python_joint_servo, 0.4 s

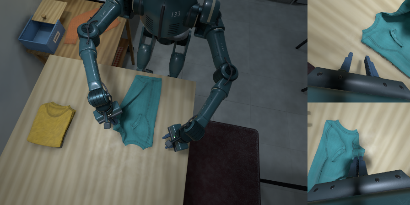R joints 98 12 -98 47 -77 75 -11, 652 -84 107, 18 19 -96, 70 -71 -1, 4. L joints 88 27 -84 48 -78 72 -40, 671 186 79, 23 -37 -90, -85 -52 0, 36. Torso joints 261. Base. Camera 774 118 884, -33 -6 -94, -28 96 4
right.servo_j([1.703, 0.213, -1.718, 0.818, -1.340, 1.313, -0.191])
right.gripper.move(0.004)
left.servo_j([1.530, 0.468, -1.469, 0.833, -1.368, 1.250, -0.705])
left.gripper.move(0.036)
torso.move(0.261)
base.move(0.000, 0.000, 0.000)

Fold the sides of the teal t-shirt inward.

right.servo_j([1.703, 0.213, -1.718, 0.819, -1.340, 1.313, -0.190])
right.gripper.move(0.000)
left.servo_j([1.535, 0.513, -1.473, 0.931, -1.377, 1.254, -0.684])
left.gripper.move(0.031)
